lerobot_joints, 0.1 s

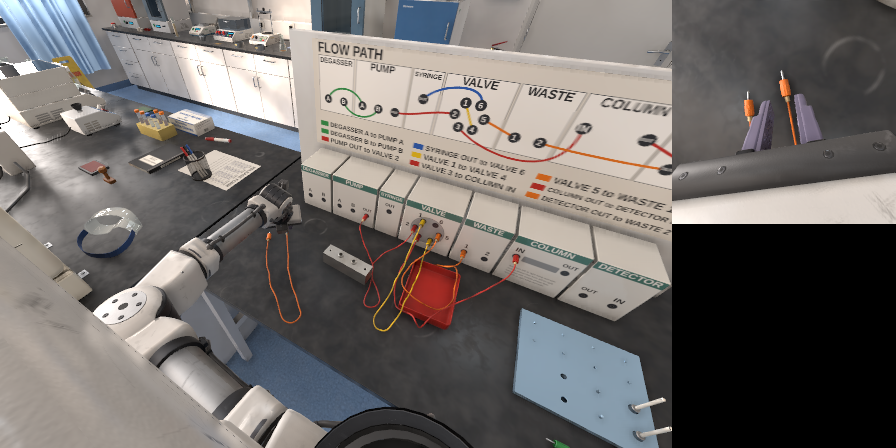R joints -94 84 97 89 -64 -59 -43, 692 489 58, 38 32 -87, 64 -77 0, 26. Torso joints 685. Base. Head 30 44. Camera 241 41 660, 62 36 -69, 50 -87 0
{"j1.pos": -93.6, "j2.pos": 83.6, "j3.pos": 97.1, "j4.pos": 88.8, "j5.pos": -63.9, "j6.pos": -59.3, "j7.pos": -42.8, "grip.pos": 24, "t1.pos": 684.7, "forward.pos": 0.0, "left.pos": 0.0, "turn_left.pos": 0.0, "pan.pos": 29.9, "tilt.pos": 44.0}

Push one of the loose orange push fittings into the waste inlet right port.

{"j1.pos": -92.7, "j2.pos": 82.4, "j3.pos": 97.5, "j4.pos": 86.6, "j5.pos": -64.0, "j6.pos": -57.8, "j7.pos": -40.2, "grip.pos": 24, "t1.pos": 684.7, "forward.pos": 0.0, "left.pos": 0.0, "turn_left.pos": 0.0, "pan.pos": 29.9, "tilt.pos": 44.0}
